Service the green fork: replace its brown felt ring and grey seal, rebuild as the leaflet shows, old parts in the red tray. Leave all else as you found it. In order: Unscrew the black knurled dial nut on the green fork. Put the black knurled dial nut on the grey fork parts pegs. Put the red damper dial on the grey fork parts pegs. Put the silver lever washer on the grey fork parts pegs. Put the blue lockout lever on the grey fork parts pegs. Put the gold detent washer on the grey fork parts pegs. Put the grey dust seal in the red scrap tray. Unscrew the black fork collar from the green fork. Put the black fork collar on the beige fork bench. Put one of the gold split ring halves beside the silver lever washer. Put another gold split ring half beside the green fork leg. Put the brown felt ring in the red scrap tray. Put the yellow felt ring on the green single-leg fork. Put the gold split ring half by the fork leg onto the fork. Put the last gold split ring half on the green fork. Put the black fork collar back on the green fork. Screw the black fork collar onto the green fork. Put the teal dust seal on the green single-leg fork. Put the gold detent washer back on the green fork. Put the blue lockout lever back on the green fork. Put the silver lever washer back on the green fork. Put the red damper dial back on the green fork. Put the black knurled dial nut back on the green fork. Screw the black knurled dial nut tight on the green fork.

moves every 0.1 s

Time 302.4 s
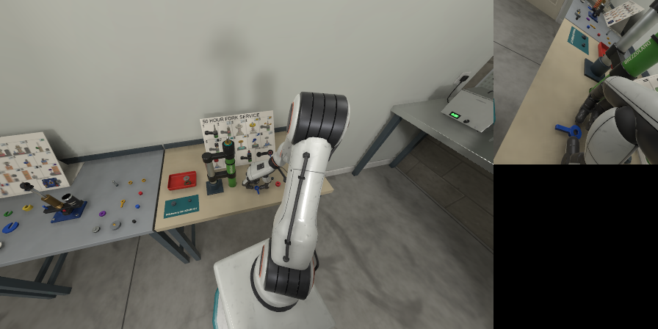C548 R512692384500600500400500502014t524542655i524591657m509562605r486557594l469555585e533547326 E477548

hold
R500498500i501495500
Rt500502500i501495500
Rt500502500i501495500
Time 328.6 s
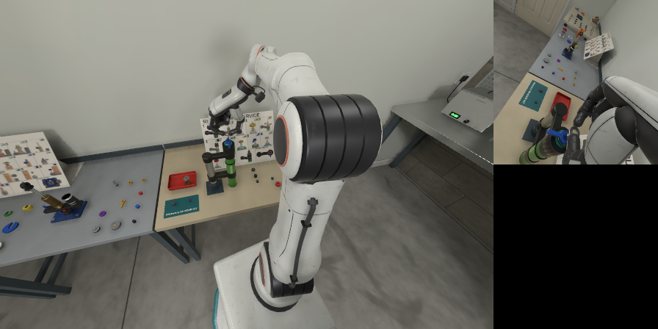C548 R478607392500600500400500497006t524546655i526584657m509564589r486561579l469559572e522534296 E477548

R500505499
R500507499
R501506499
R501504499
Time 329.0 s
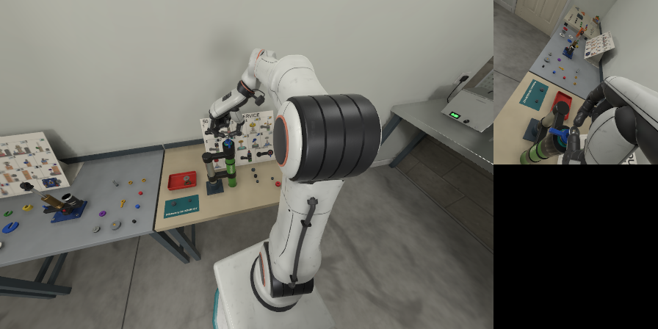C548 R478609392500600500400500497006t524546655i526584657m509564589r486561579l469559572e522534296 E477548

R501503499
R500502499
R500501499
R501501500
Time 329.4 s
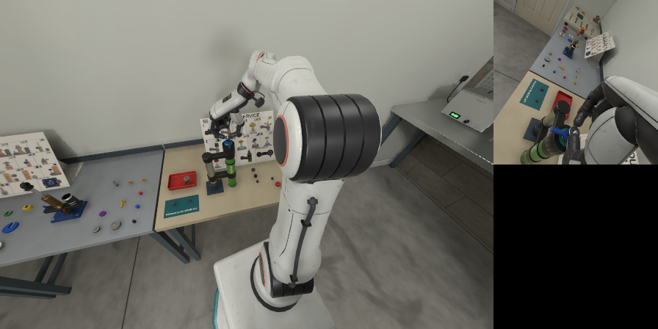C548 R478611392500600500400500497006t524546655i526584657m509564589r486561579l469559572e522534296 E477548

R501502500
R500503499
hold
hold
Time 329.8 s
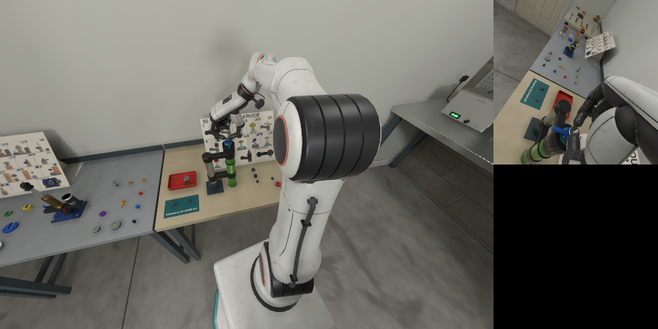C548 R478612392500600500400500497006t524546655i526583657m509564589r486561579l469559572e521534296 E477548

hold
R500500500
R500502500
R500504499
R500504499
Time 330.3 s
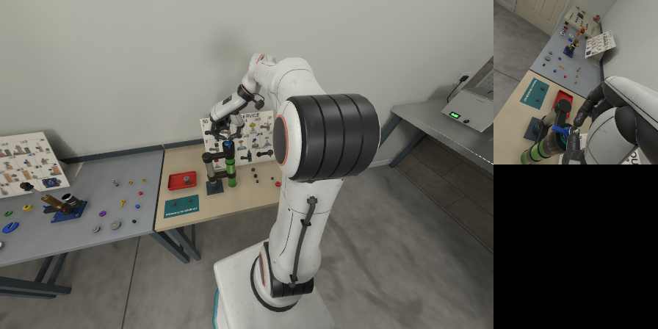C548 R478613392500600500400500497006t525546655i526583657m509564589r486561579l469559572e521534296 E477548

R500504499
R501503499
R500502499
hold
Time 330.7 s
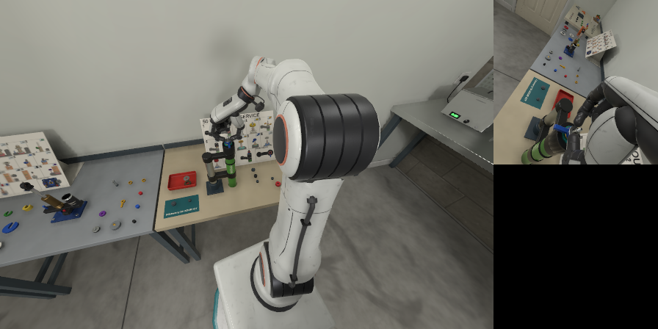C548 R478614392500600500400500497006t525546655i526583657m509564589r486561579l469559572e521534296 E477548

hold
Rt500503499i500498499
Rt500501500i500500501
Rt500499500i500501500
Rt500498500i500502500
Rt500497500i500503500
Rt500496500i499503500
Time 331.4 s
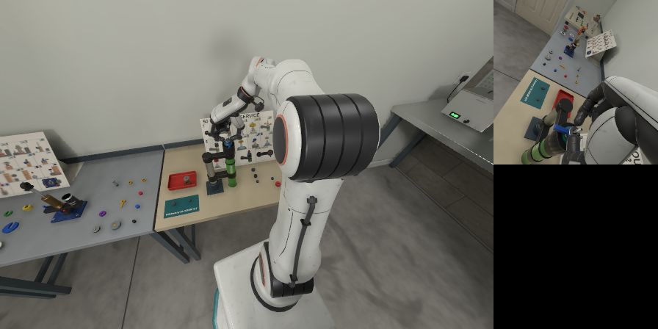C548 R478614392500600500400500497010t524544655i526586657m509564589r486561579l469559572e521534296 E477548

Rt500490502i499509500m500499506r500498505l501498504
Rt500492500m500499508l500498504
Rt500498499m500500508r500497509l501497508
Rt500502499m500500508r500499506l500499505
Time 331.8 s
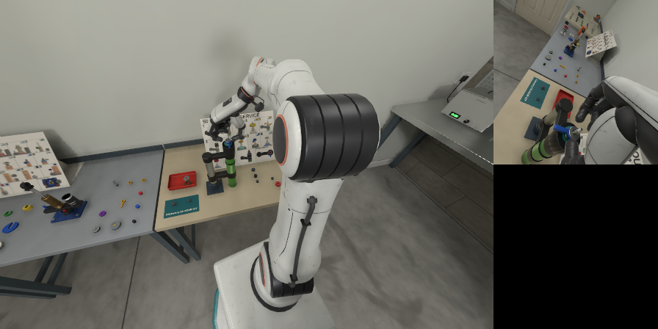C548 R478614392500600500400500497021t524537655i525594657m509563598r486558587l469556579e521534296 E477548

Rm500499508r500500505l500500504
Rr500500503l500500502
Rr500500503l501500502
Rr500500503l501500502
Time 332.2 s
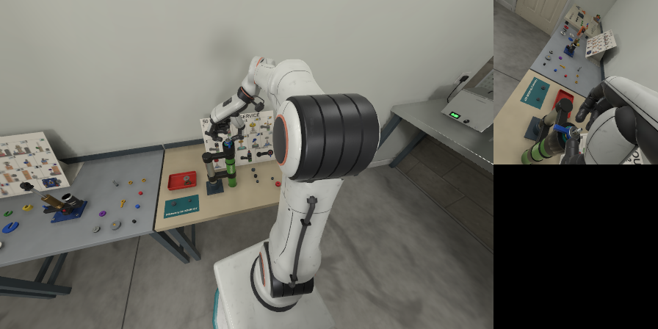C548 R478614392500600500400500497019t524538655i525594657m509562605r486558592l469556582e521534296 E477548

R501496499r500499502l501500502
R501492499m499500501l500499502
R501485499l500499501
R500477499
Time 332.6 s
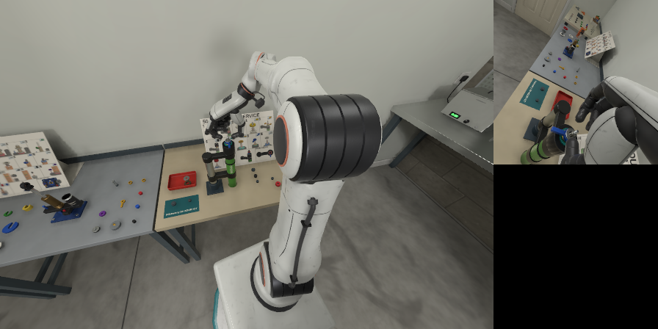C548 R478610392500600500400500497019t524538655i525594657m508561605r486557594l469555584e522534296 E477548

R507473499
R518475499
R532483499
R544493498
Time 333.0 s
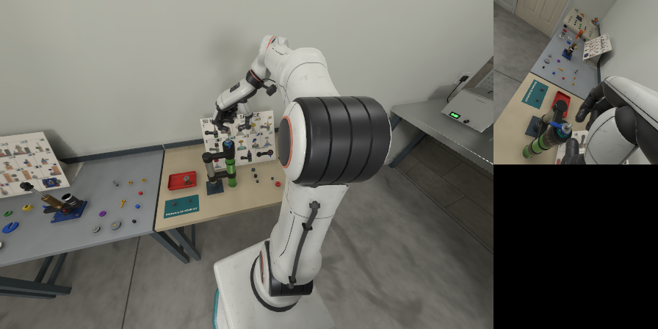C548 R488600392500600501400500497019t524538655i525595657m508562606r486557594l469555584e523534294 E477548

R549505498
R546517498
R541529499
R536539499
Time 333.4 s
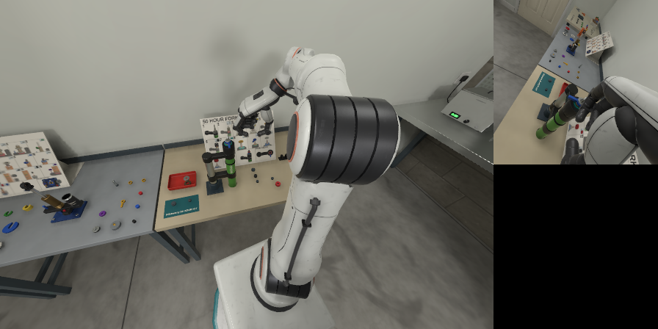C548 R507609391499600501400499497019t524538655i525595657m508562606r486557594l469555584e525534295 E477548

R530546499
R526548498
R524549498
R524549499
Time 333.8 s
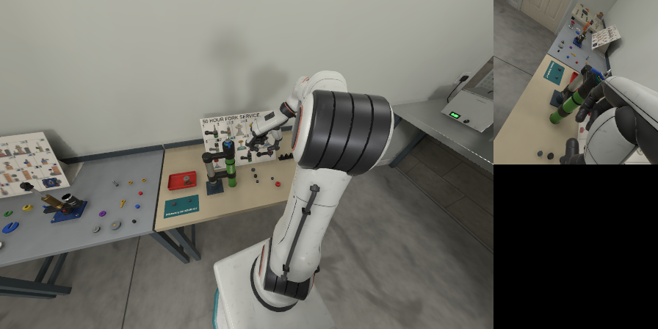C548 R518631391499600500400499497019t524538655i525595657m508562606r486557594l469555584e528535300 E477548

R524549499
R523548499
R523547498
R524548498
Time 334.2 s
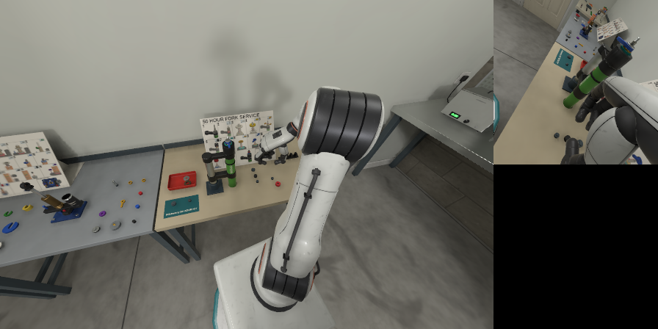C548 R528652390499600500400499497019t524538655i525595657m508562606r486557594l469555584e533538309 E477548

R524548498
R523548499
R522549499
R521549499
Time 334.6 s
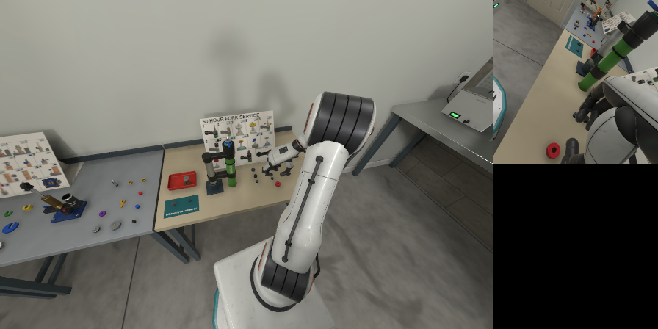C548 R538674390499600499400499497019t524538655i525595657m508562606r486557594l469555584e540545320 E477548

R516542499
R508533499
R503520499
R500507499
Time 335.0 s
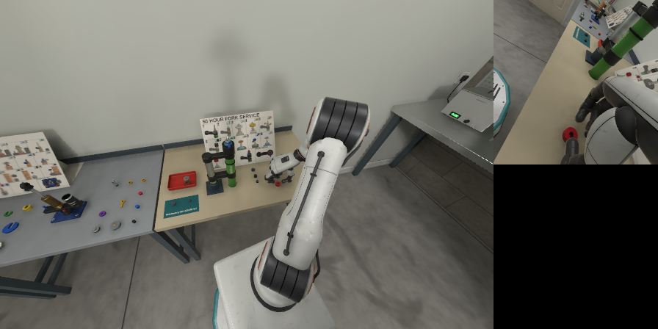C548 R542687390499600500400499497019t524538655i525595657m508562606r486557594l469555584e545551328 E477548

R500500499
hold
hold
R500506501
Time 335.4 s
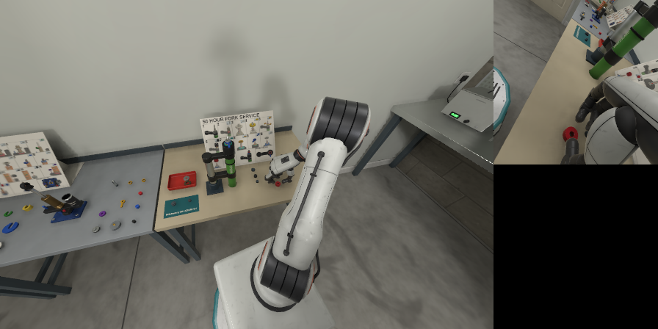C548 R542687390500600500400500497019t524538655i525595657m508562606r486557594l469555584e545551328 E477548

R500512501
R500513500
R500509500
R500505499
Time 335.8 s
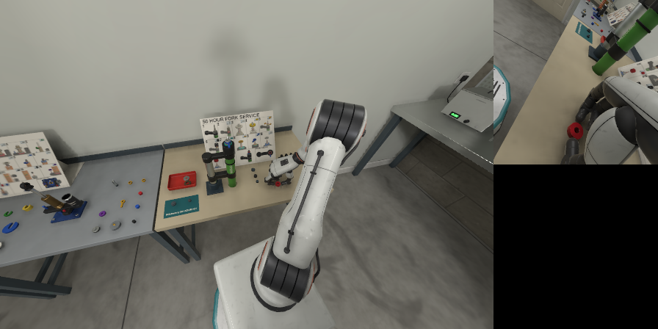C548 R542692390500600500400500497019t524538655i525594656m508562606r486557594l469555584e546554331 E477548

hold
R500500499i499501500
hold
Rt500503500i500498500
R500499499t500505500i500496501
hold
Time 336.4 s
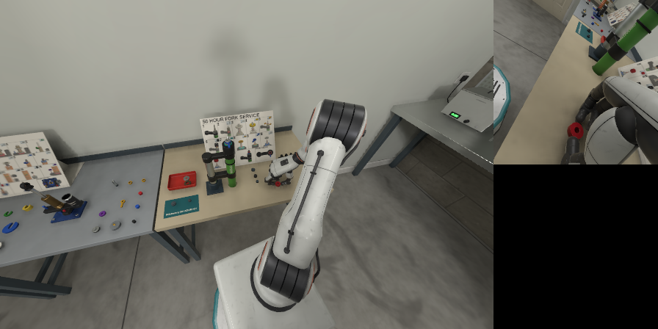C548 R542692390500600500400500497014t524542655i524592657m508561605r486557594l469555584e546553331 E477548

Rt500503500i500495500
Ri501495500
Rt500497499i500499499
Rt500500499i500498499m500501499r500500499l501500499
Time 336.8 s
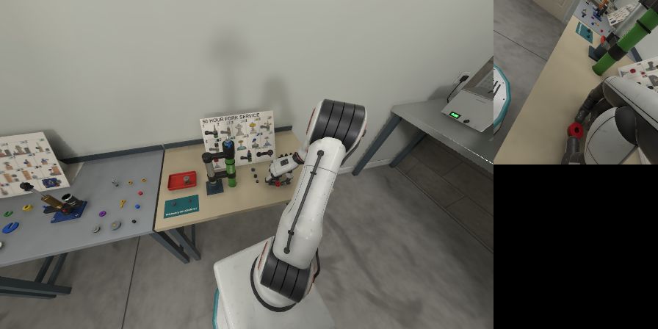C548 R542692390500600500400500497013t524541655i525590656m508561605r486557593l470555584e546553331 E477548

Rt500503498i500496498m501500495r500500496l501501496
hold
Rt501505499i501495499m500500495r500500496l501501496
Rm500500495r500500496l501501497
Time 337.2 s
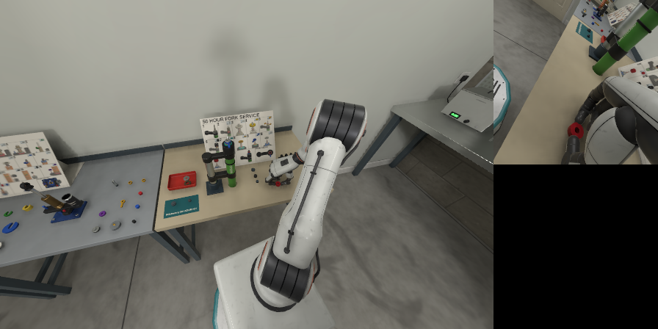C548 R542692390500600500400500497011t525543654i525588656m509562599r486557588l470557579e546553331 E477548

R499499500m500500496r500500496l501501497
R498499499t500505498i501495498m500500496r500501496l500501497
Rm500500496r499501496l500500497
Ri501494498m500500496r499501496l500501497
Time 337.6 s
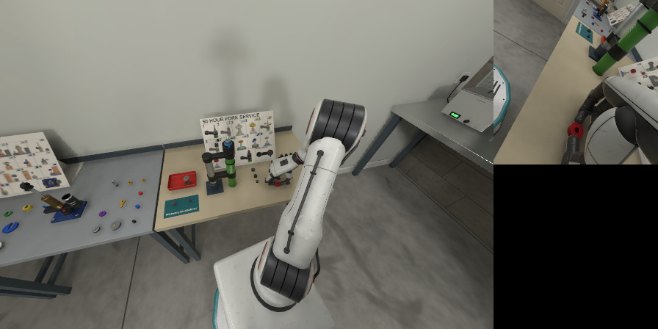C548 R542692390500600500400500497011t525543654i525588656m509562593r486558583l470558575e546553331 E477548

Rt500505499m500501496r499501497l500501497
hold
R500496500m500502498r500502498l500501498
R500489500
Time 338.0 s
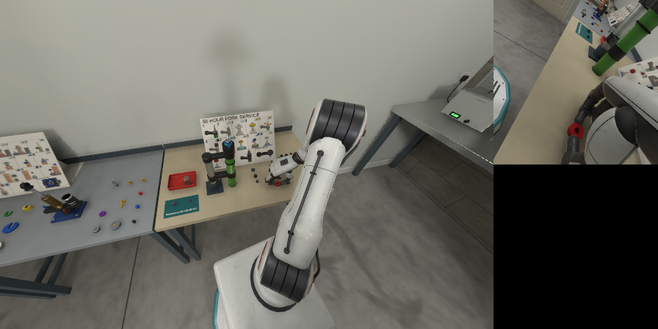C548 R542691390500600500400500497012t524543655i525588657m509564589r486559580l469559572e546553330 E477548

R497477499
R492463499r499502499
R486453500
R481449500
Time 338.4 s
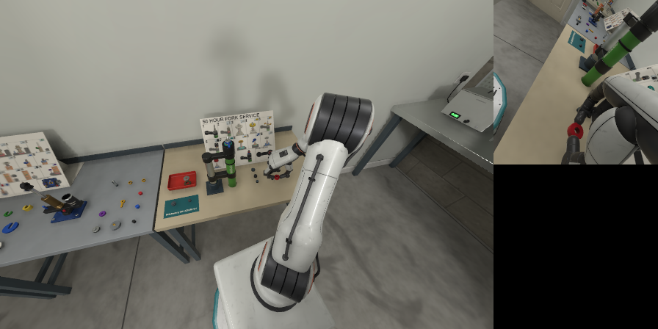C548 R537674391500600501400500497012t524543655i525588657m509564589r485561579l469560572e541546323 E477548

R477449499
R476449499
R476448500
R477449500
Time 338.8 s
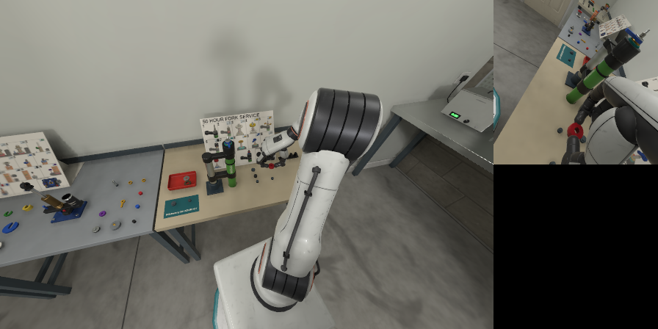C548 R528652391501600501400501497012t524543655i525588657m509564589r485561579l469560572e534539311 E477548

R476448500
R476448500
R477448500
R476449500
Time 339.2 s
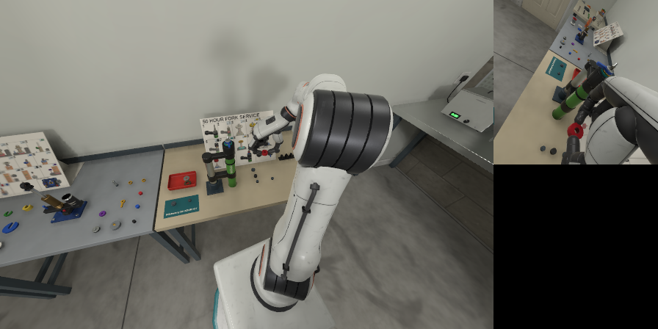C548 R518629391501600501400501497012t524543655i525588657m509564589r485561579l469560572e529535301 E477548

R476449501
R476450501
R472451500
R468456500
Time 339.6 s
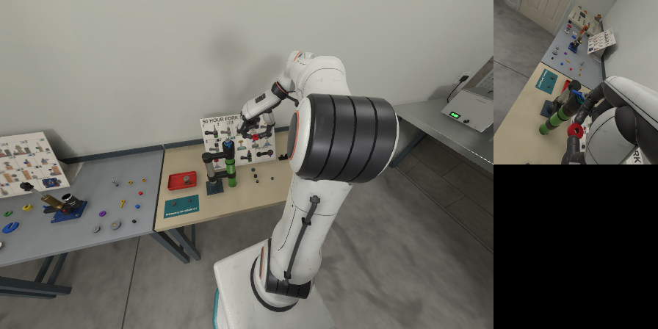C548 R506608391501600501400501497012t524543655i525588657m509564589r485561579l469560572e526534296 E477548

R463466501
R456477501
R453491501
R453502501
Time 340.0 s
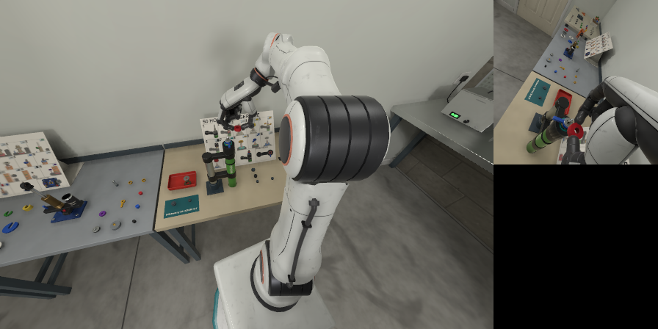C548 R487600392501600500400501497012t524543655i525588657m509564589r485561579l469560572e523534295 E477548

R461511500
R479518500
R493516500
hold
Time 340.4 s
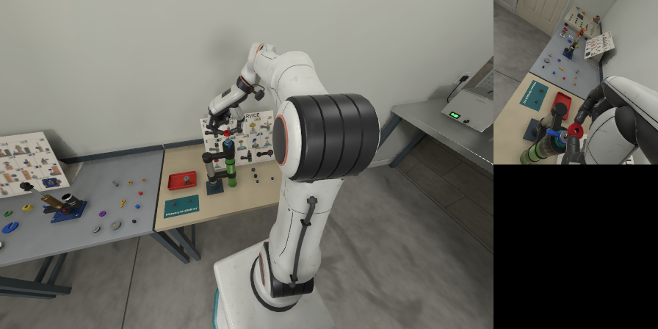C548 R478606392501600500400501497012t524543655i525588657m509564589r485561579l469560572e521534296 E477548

R501501499
R501500499
hold
hold
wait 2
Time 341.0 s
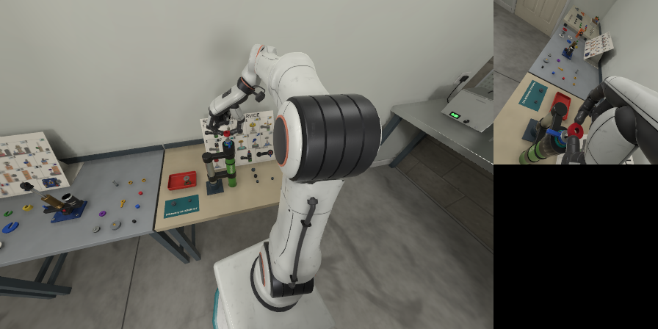C548 R478606392500600500400500497012t524543655i525588657m509564589r485561579l469560572e522534296 E477548

hold
R501501499
R501503498
R501505498t501506498i500495498
R500506499
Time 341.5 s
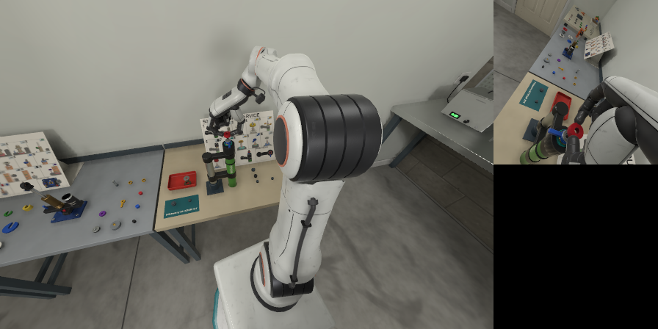C548 R479608392500600500400500497012t524543655i525588656m509564589r485561579l469560572e522534296 E477548

R500506500
R501505500
R501503499
hold
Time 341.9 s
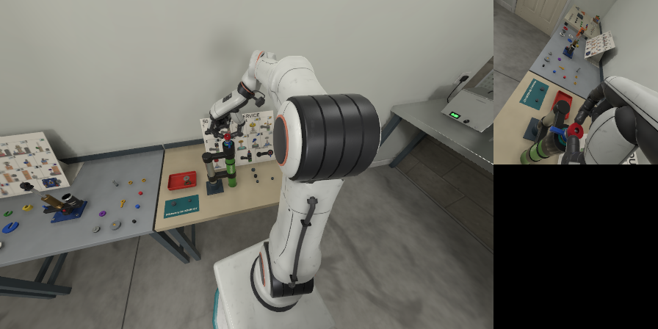C548 R479610392500600500400500497012t525543655i525588657m509564589r485561579l469560572e522534296 E477548

R500501499
R501502499
R501502499
R500502500
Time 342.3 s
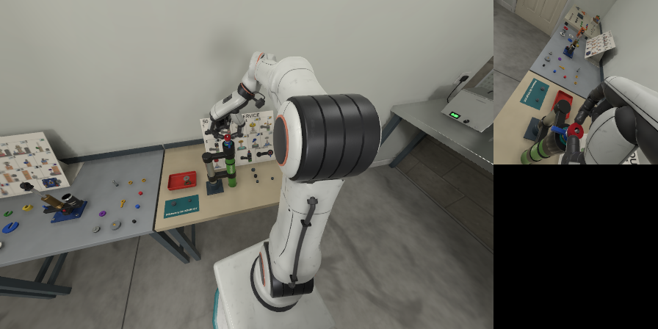C548 R479611392500600500400500497012t525543654i525588657m509564589r485561579l469560572e522534296 E477548

R500501500
hold
hold
hold
R500500499
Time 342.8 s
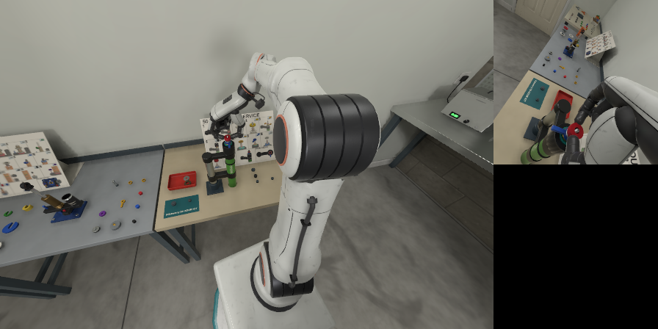C548 R479612392500600500400500497012t525543654i525588657m509564589r485561579l469560572e521534296 E477548

R500502499
R500504499
R500504499
R500502499
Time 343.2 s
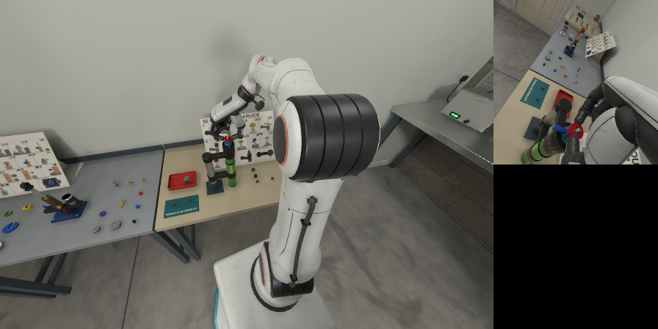C548 R478613392500600500400500497012t525543654i525588657m509564589r485561579l469560572e521534296 E477548

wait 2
Rt500503499i500497499
Rt500499500i500499500
Ri500501500
Rt500499500i500502500
Rt500498500i500503500
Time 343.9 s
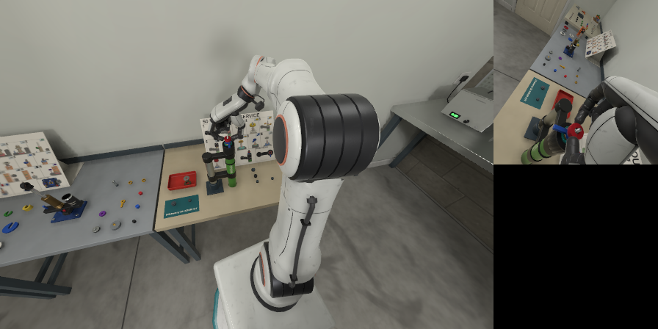C548 R478613392500600500400500497015t524541655i525589657m509564589r485561579l469560572e521534296 E477548

Rt500497500i500503500
Rt500496500i500503500
Rt500499500i499503500m500499504r500499502l500499502
Rt500501500m500498509r501495505l501496504
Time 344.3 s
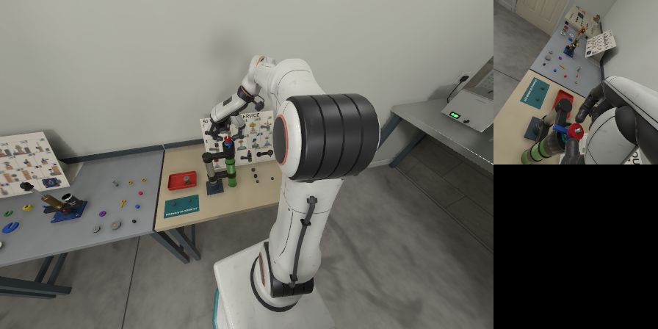C548 R478613392500600500400500497019t524538655i524593657m509563592r485560581l469559573e521534296 E477548

Rm500498511r500499507l500498506
Rm500500509r500499505l501499504
Rm500500506l501499507
R501497499m500500504r500500503l501499506
